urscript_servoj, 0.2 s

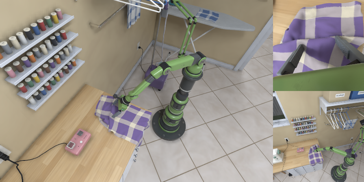R joints -10 79 51 -49 26 -125, 681 52 777, 57 -17 -80, -29 -96 0, 104. Camera 816 718 1866, -26 -56 -78, -94 35 6
servoj([-0.1672, 1.3760, 0.8816, -0.8619, 0.4612, -2.1749])
rq_move(1)

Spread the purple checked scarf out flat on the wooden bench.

servoj([-0.1644, 1.3811, 0.8814, -0.8648, 0.4579, -2.1713])
rq_move(0)
